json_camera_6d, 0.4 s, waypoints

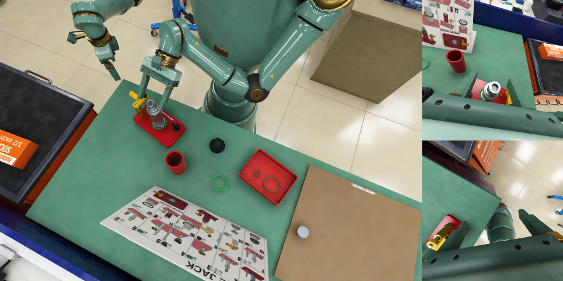R -360 -283 885, -1 37 93, -30 -89 35, 110. L -188 -125 746, -41 83 37, -86 -49 15, 67. Base. Camera 853, 1 -37 -93
{"right": {"position": [-0.360, -0.283, 0.885], "rotation": [-0.955, 0.273, -0.115, -0.296, -0.889, 0.349], "gripper": 0.110}, "left": {"position": [-0.188, -0.125, 0.746], "rotation": [-0.304, 0.258, -0.917, -0.858, -0.492, 0.146], "gripper": 0.067}, "base": [0.000, 0.000, 0.000]}

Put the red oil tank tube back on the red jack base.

{"right": {"position": [-0.360, -0.282, 0.884], "rotation": [-0.955, 0.273, -0.115, -0.296, -0.890, 0.347], "gripper": 0.110}, "left": {"position": [-0.157, -0.081, 0.725], "rotation": [-0.061, 0.611, -0.789, -0.953, -0.271, -0.136], "gripper": 0.078}, "base": [0.000, 0.000, 0.000]}
